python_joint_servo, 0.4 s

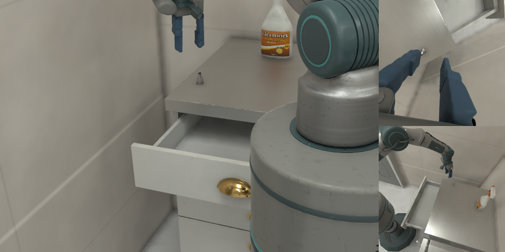R joints -2 55 71 0 45 4, 755 30 1023, 15 1 -99, 3 100 1, 46. Torso joints 330. Camera -699 552 1556, 84 -31 -46, -37 -93 -5
arm.servo_j([-0.040, 0.958, 1.233, 0.003, 0.790, 0.072])
arm.gripper.move(0.046)
torso.move(0.330)

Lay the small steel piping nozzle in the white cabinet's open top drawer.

arm.servo_j([0.037, 1.155, 0.995, -0.006, 0.781, 0.013])
